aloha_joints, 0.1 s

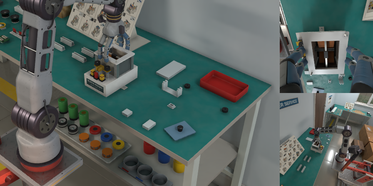R joints -4 7 106 0 67 6, 768 34 140, -1 0 -100, 100 -2 -1, 106, tips 19 -62 148, 18 59 147, -18 60 147, -18 -62 147. Torso joints 156. Base. Camera -389 -1053 1100, 62 51 -59, 64 -76 2
[-0.074, 0.126, 1.847, 0.002, 1.175, 0.097, 0.84, 0.019, -0.062, 0.148, 0.018, 0.059, 0.147, -0.018, 0.060, 0.147, -0.018, -0.062, 0.147, 0.156, 0.000, 0.000, 0.000]

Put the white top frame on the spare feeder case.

[-0.074, 0.128, 1.848, 0.002, 1.176, 0.097, 0.86, 0.019, -0.064, 0.147, 0.018, 0.061, 0.147, -0.018, 0.061, 0.147, -0.018, -0.063, 0.147, 0.155, 0.000, 0.000, 0.000]
